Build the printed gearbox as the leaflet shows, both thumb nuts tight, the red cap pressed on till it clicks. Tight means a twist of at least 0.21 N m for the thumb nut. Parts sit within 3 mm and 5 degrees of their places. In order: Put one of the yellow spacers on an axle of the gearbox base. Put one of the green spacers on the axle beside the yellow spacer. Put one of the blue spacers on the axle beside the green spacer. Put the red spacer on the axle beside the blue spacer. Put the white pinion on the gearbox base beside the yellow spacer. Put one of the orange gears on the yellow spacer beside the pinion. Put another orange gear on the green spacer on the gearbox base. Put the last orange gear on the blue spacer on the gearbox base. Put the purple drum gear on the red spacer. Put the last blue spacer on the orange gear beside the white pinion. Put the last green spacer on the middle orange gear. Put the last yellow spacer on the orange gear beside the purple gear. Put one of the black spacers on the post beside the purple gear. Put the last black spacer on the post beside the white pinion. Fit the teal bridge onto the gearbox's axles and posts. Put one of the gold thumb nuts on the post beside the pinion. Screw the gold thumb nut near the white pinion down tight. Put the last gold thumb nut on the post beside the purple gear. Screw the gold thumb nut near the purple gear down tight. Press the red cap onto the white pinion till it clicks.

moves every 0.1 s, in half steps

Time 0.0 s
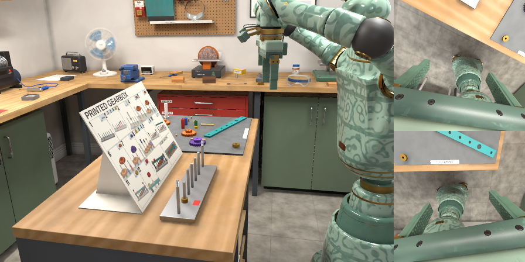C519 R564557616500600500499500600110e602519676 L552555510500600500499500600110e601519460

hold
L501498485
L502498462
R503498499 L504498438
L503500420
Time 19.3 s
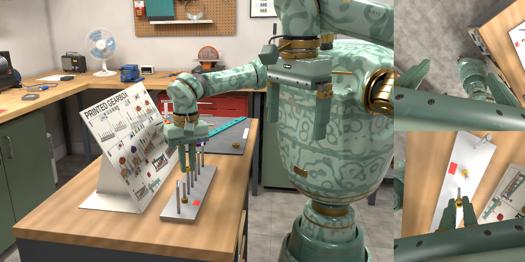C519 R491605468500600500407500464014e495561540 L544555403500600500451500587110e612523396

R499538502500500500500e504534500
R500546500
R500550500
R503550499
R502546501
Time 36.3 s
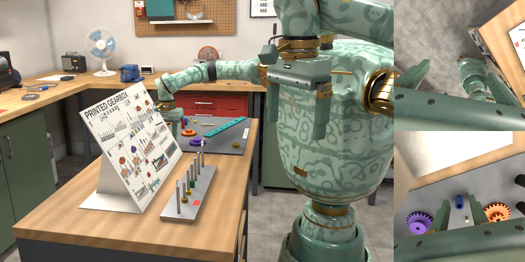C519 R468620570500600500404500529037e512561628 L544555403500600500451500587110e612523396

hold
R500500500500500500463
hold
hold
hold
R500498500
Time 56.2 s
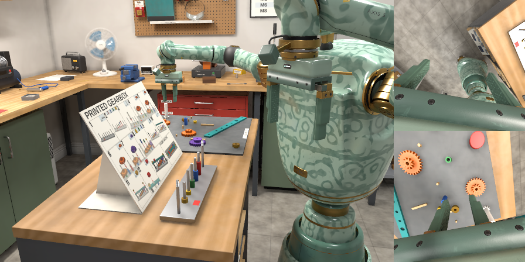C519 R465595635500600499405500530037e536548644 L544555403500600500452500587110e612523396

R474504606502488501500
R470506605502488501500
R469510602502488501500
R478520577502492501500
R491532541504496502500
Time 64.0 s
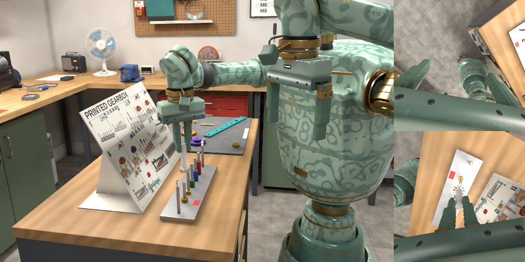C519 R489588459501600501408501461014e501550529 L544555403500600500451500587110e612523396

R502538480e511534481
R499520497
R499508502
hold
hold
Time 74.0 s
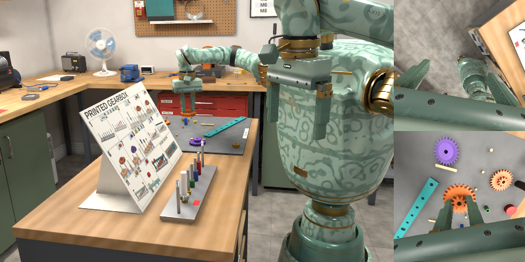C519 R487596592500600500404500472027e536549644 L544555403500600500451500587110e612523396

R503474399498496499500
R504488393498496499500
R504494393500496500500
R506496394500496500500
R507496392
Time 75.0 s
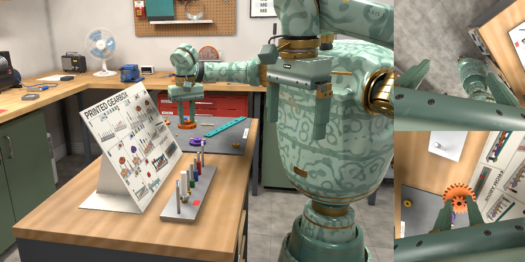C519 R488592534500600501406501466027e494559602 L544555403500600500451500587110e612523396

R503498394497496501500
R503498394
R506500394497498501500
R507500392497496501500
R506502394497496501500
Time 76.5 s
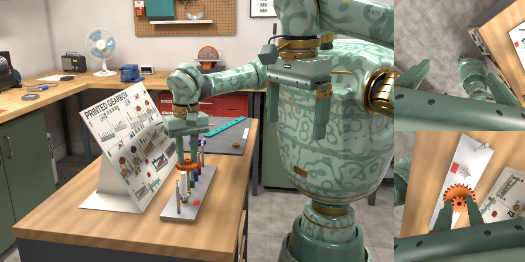C519 R491599468500600499409499459027e496562538 L544555403500600500452500587110e612523396

hold
R499498502
hold
hold
R501498503
hold
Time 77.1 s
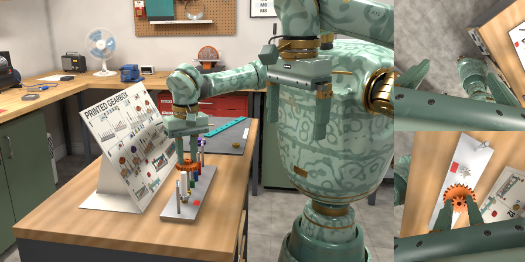C519 R491599468500600500409500459027e496562539 L544555403500600500451500587110e612523396

hold
hold
R502504501
R502510501
R502512501500502500500
R502512501
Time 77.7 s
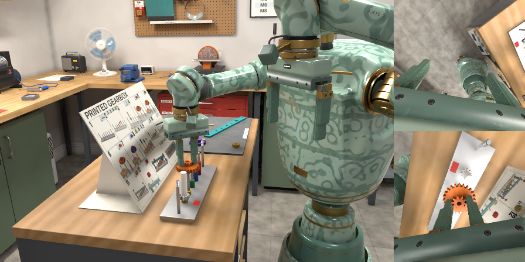C519 R491600468500600500409500459027e496563539 L544555403500600500451500587110e612523396

R500516500
R500522500
R500534500
R500546500
R500544500
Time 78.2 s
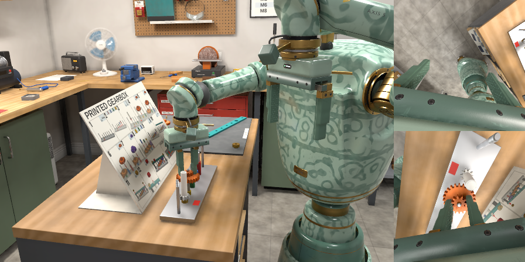C519 R491609468500600500409500459027e497569539 L544555403500600500452500587110e612523396

R500536500
R500526500
R500518500
R499514502
R499512502
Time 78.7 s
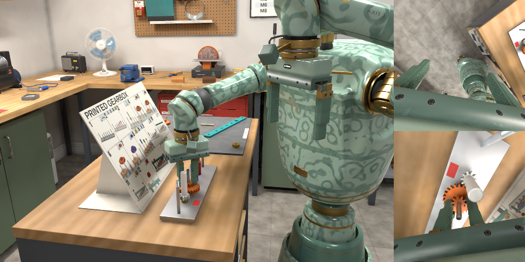C519 R491616468500600500409500459027e498574540 L544555403500600500451500587110e612523396

hold
R500502500500500500500
hold
hold
R500502500500500500514
R500502500500500500511
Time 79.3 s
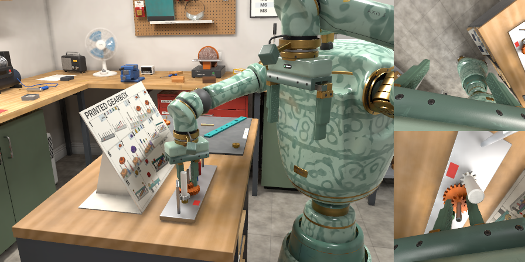C519 R491617468500600500409500459027e498574540 L544555403500600500451500587110e612523396

hold
hold
R501484503
R501460503
R501434503
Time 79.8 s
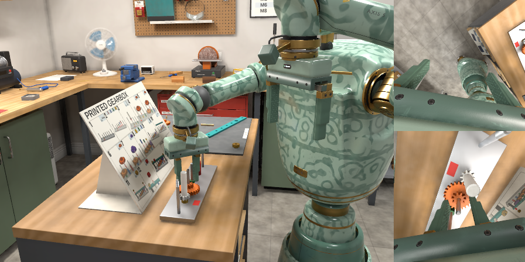C519 R491611469500600500409500459038e497572540 L544555403500600500451500587110e612523396

R500414504e490444497
R500418530500500500513e482448520
R498442570e470462563
R494466599e467478594
R491484612e472490605
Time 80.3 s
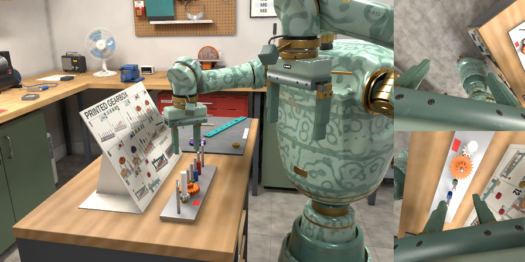C519 R490595484499600499409499459051e491560552 L544555403500600500452500587110e612523396

R492494614e481498610
R490502615e490502611
R490502615503498499500e499502611
R493504617e508504611
R495502618e517502612
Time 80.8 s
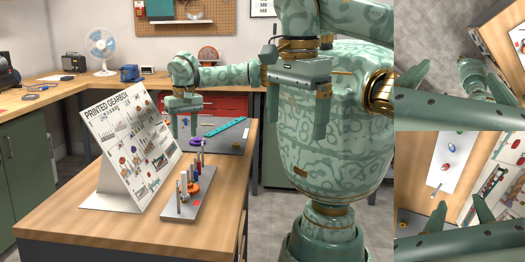C519 R487596515499600499409499459051e489561582 L544555403500600500451500587110e612523396

R493500617e525500612
R492500614e535500608
R492502614
R491502616
R491500616501498498500
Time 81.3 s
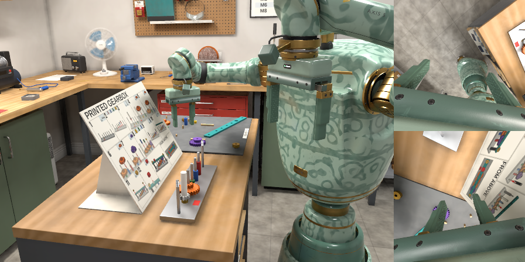C519 R485596543499600499409499459051e499561612 L544555403500600500451500587110e612523396

R492500614
R491502613
R484502612
R475500609
R455500599
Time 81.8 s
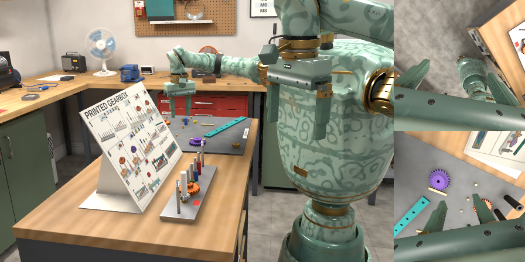C519 R479596576500600499409500458051e518555634 L544555403500600500451500587110e612523396

R433500582
R417508560
R405522540
R416546525
R440576513
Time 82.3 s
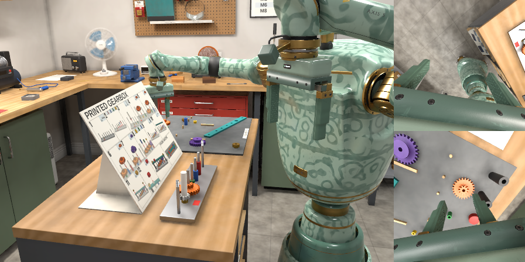C519 R459601589501600499409501458051e516558632 L544555403500600500451500587110e612523396

R468580508
R490564501
R499540497501498503500
R502518496
hold
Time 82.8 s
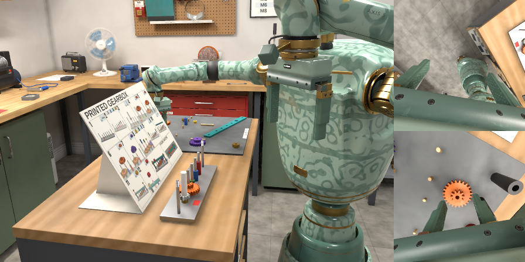C519 R455615589500600500410500457051e515561631 L544555403500600500451500587110e612523396

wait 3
R501500498
hold
R501500498
hold
hold
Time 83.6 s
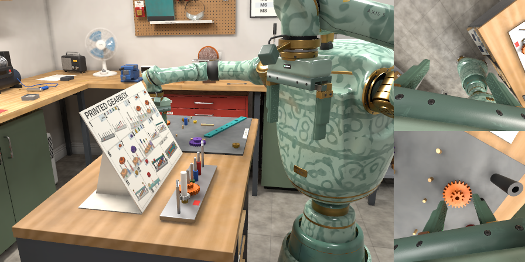C519 R455616589500600500410500457051e515561630 L544555403500600500451500587110e612523396

R502490501500510500500
R504480502500518500500
R504482500500526500500
R503488499500534500500
R503494499500536500500
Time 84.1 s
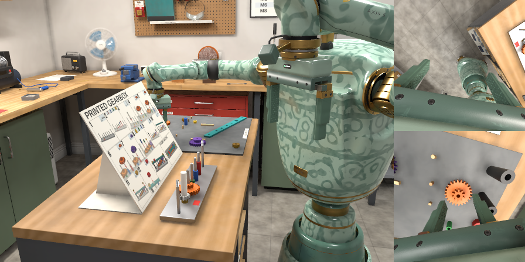C519 R456612589500600500402500478051e515560631 L544555403500600500451500587110e612523396

R503498499500536500500
R504500502500536500500
R504504502500534500500
R503512499500522500500
R501520498500512500500
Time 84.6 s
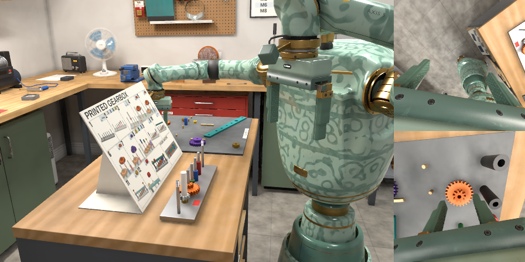C519 R456614589500600500400500506051e515560631 L544555403500600500451500587110e612523396

R501516498
hold
hold
hold
R500508500
R500518500498500499500
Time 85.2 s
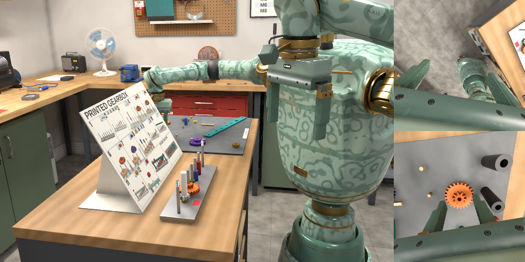C519 R456616589500600500400500507051e515561631 L544555403500600500451500587110e612523396

R500520500
R500516500
R502512501
R502508501
hold
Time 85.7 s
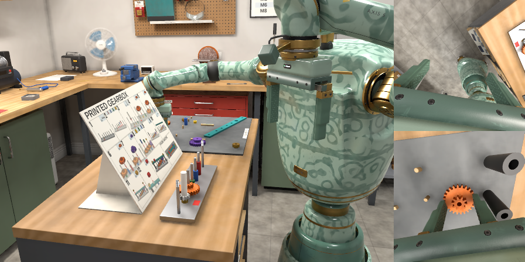C519 R456621589500600499400500507051e515562631 L544555403500600500451500587110e612523396

hold
R500498500500498500460
R500498500500498500460
R501498498500500500460
R501500498500500500490
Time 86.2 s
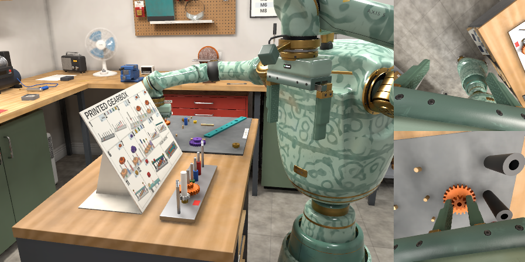C519 R456621589500600499400500507027e515562631 L544555403500600500451500587110e612523396

R502498501500500500490
R502492501500500500490
R502482501
R502470501
R499464502
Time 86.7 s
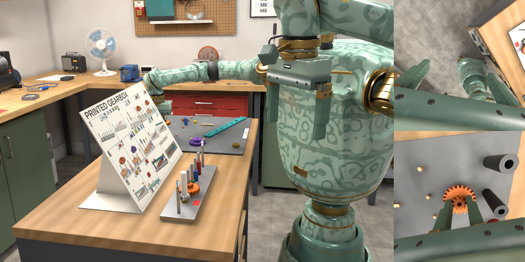C519 R456617589500600499400500506027e515561631 L544555403500600500451500587110e612523396

R500474500
hold
hold
hold
R503476499
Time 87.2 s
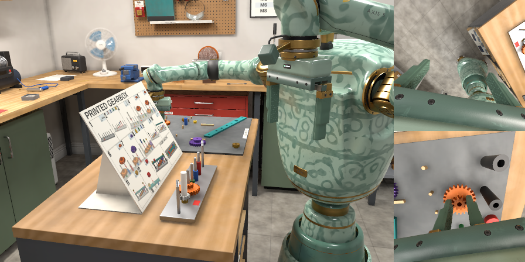C519 R456614589500600499400500506027e515560631 L544555403500600500451500587110e612523396

R507450495
R520426484500498500500
R536418472500494500500
R554428459500490500500
R570448447501488498500
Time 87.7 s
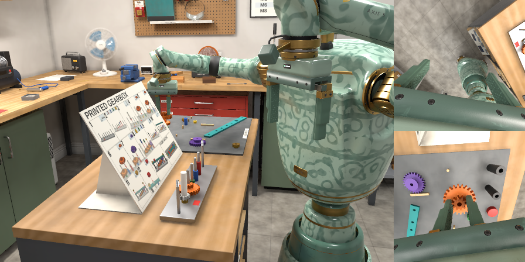C519 R466595581499600499400499501027e516557632 L544555403500600500451500587110e612523396

R580470441501488498500
R584486439499486497500
R586496435499486497500
R583500431499486497500
R578500424498484499500
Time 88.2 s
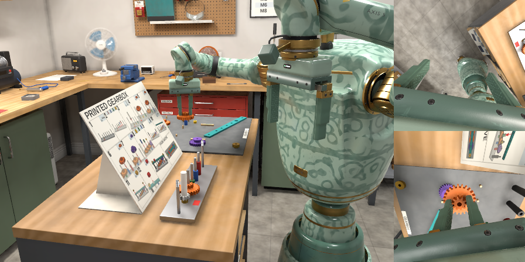C519 R487592564499600500401499489027e514557630 L544555403500600500451500587110e612523396

R572500418498484499500
R565500415499484497500
R559498409499482497500
R548498403498482499500
R539498399500484500500
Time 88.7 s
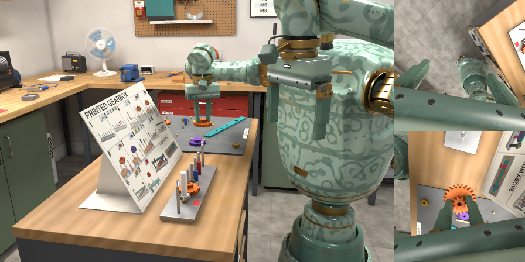C519 R503592540500600500404500473027e499559612 L544555403500600500451500587110e612523396

R525498395500484500500
R510498394498484499500e459492391
R495500392498484499500e470490397
R483498393497484501500
R475498395497486501500
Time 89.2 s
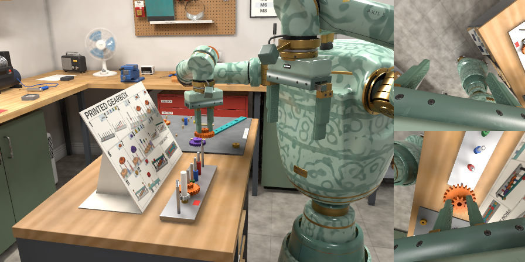C519 R502592511500600500409501459027e489557582 L544555403500600500451500587110e612523396

R470500397497486501500
R470504397497486501500
R472508396497486501500
R475516400499486502500e516528404
R479522413498488504500e522536414
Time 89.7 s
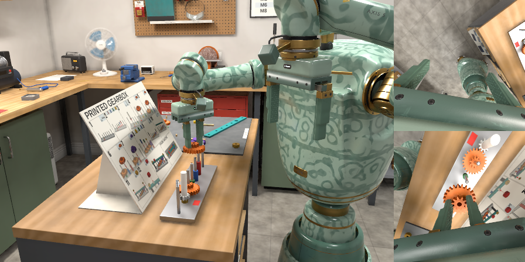C519 R495594484501600501415501448027e490560555 L544555403500600500451500587110e612523396

R488530443
R494530474497498501500
R498518492
R501506498
hold
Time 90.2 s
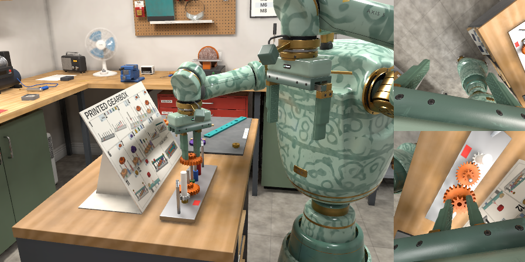C519 R493599479500600500416500446027e493566548 L544555403500600500452500587110e612523396

hold
hold
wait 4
R501504503500498500500
R501508503
R501510503500498500500
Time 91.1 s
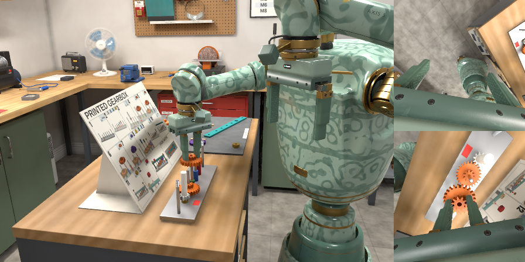C519 R493600479500600500416500446027e493567548 L544555403500600500451500587110e612523396

R502512501
R502522501
R501534503
R501538503
R501536503
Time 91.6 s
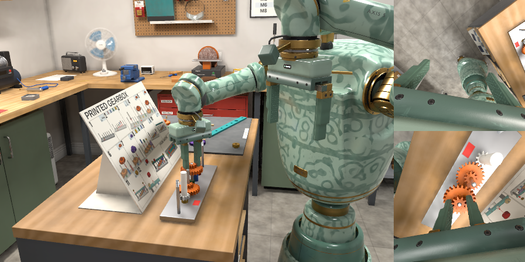C519 R494606479501600499416500445027e494573549 L544555403500600500451500587110e612523396

R502528501
R502520501
R501514503
R501512503
R501508503
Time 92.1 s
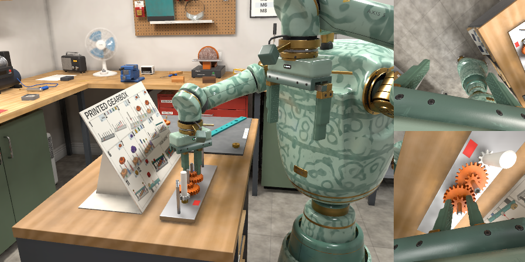C519 R494613479500600500416500445027e495577549 L544555403500600500451500587110e612523396

hold
hold
R501500503500500500515
R501500503500500500511
hold
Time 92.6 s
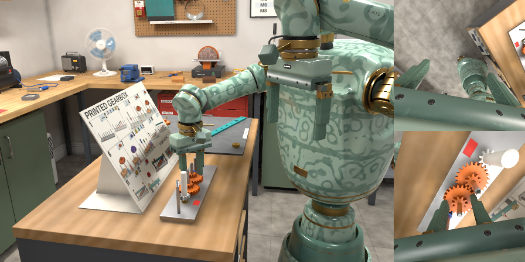C519 R494614479500600499416500445038e495578549 L544555403500600500452500587110e612523396

hold
R500494500
R500474500e496486495
R499452502e490468497
R500432512e485446507
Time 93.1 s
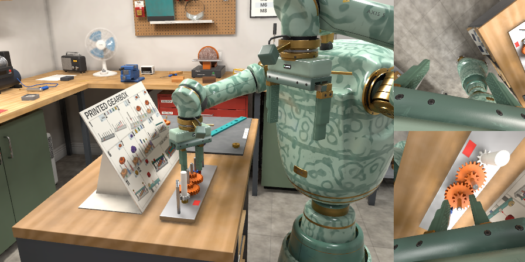C519 R493609479500600499416500445038e494574549 L544555403500600500452500587110e612523396

R500424530500500500513e480436523
R499438561500500500500
R494460590e477456588
R491478604500502500500e482468604
R492492610e493486605
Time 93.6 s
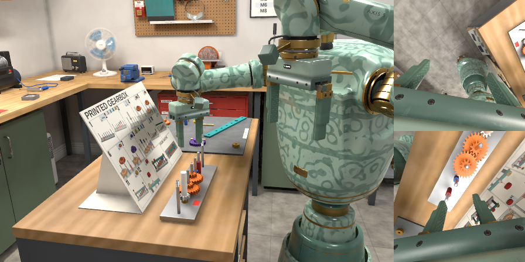C519 R492595497499600499416499446051e489561567 L544555403500600500452500587110e612523396

R492498610503502499500e502498606
R492500607
R490504606
R489504608501502498500
R489502608
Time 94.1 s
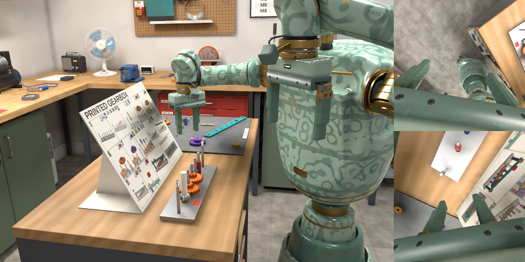C519 R489595526499600499415499447051e492562596 L544555403500600500451500587110e612523396

R489502608
R485500606503502499500
R482498604
R480500603
R479500605500502500500
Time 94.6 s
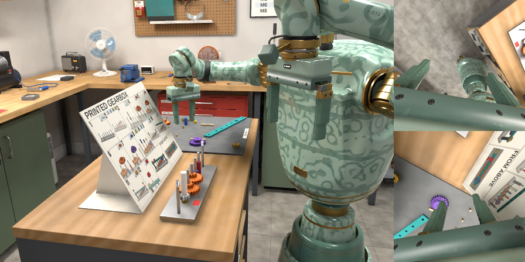C519 R485595551500600499415499448051e505560621 L544555403500600500451500587110e612523396

R478500607
R476500606502502501500
R473498604
R471498603
R469498604500502500500
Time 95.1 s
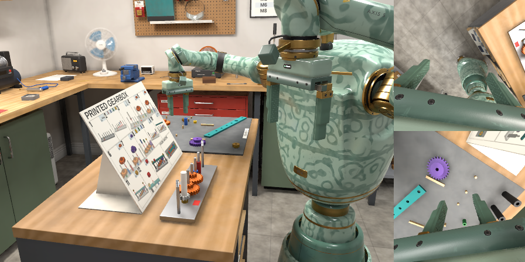C519 R477595582499600499414499449051e523553637 L544555403500600500451500587110e612523396

R469500602
R466500600502502501500
R462500598
R460500599502502501500
R461500601
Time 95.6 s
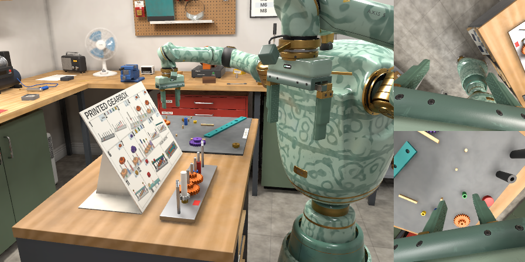C519 R467595610500600499413499451051e532549642 L544555403500600500451500587110e612523396

R461502600
R461508600502502501500
R461524593
R464544583
R474564561
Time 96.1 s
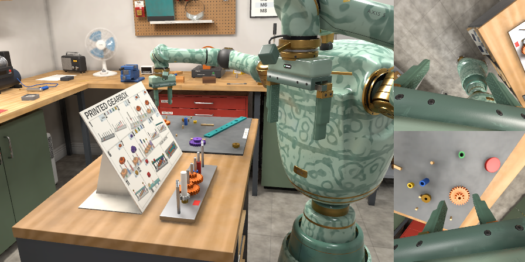C519 R457601636500600499412500452051e529551641 L544555403500600500451500587110e612523396

R483576536
R491566516
R496548503
R499526497
hold
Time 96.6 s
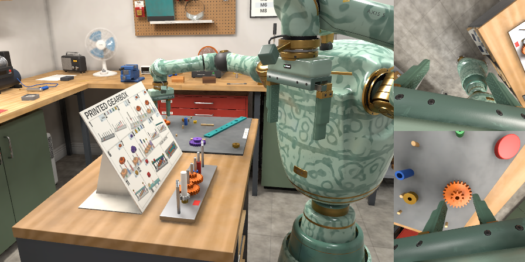C519 R455615641500600500413500452051e527553639 L544555403500600500451500587110e612523396

hold
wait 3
R501498498
hold
hold
hold
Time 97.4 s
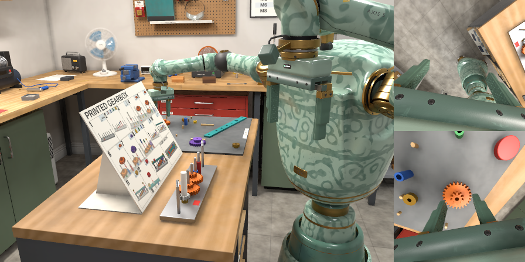C519 R455615640499600500412499452051e527553640 L544555403500600500451500587110e612523396

R502500501500508500500
R504500502500516500500
R505502503500524500500
R506502501500528500500
R506504501498526499500
